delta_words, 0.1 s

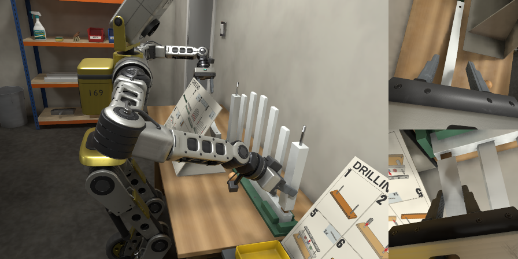R 283 451 636, 81 56 20, -23 0 97, 35. L 84 417 1407, 13 82 -56, -97 0 -22, 56. Base. Camera 588, 2 41 91, 100 -5 0

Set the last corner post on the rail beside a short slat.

R down 1 near 1 tipaway 0 close 10 B500500500
